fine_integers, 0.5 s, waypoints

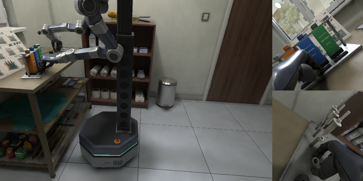R 562 -489 783, 0 0 -100, -26 -97 0, 32, tips 15 23 124, 24 70 125, 7 70 125, -10 40 66, -21 39 60. L 439 51 790, 58 -2 -82, -82 2 -58, 0, tips 12 -48 121, 21 -48 125, 4 -53 127, -12 -47 121, -28 -49 110. Base. Camera -144 1173 1199, -5 -89 -45, -100 3 5
56183,-48902,78299,-31131,4154,-38,3155,1527,2308,12409,2406,6970,12541,650,6957,12538,-960,4037,6563,-2131,3930,5967,43853,5090,78982,-18510,18995,-6060,0,1161,-4839,12146,2117,-4842,12505,363,-5297,12707,-1233,-4672,12073,-2804,-4925,10954,0,0,0

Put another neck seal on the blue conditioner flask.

56204,-48907,78294,-31189,4028,-7,2051,1534,2795,12413,2357,6354,12493,649,6343,12490,-963,4038,6566,-2076,3935,5891,43766,5079,78638,-18551,19032,-6007,0,1554,-4708,12235,2094,-4344,12374,400,-4693,12419,-1233,-4668,12172,-2795,-4921,10954,-4,-5,0
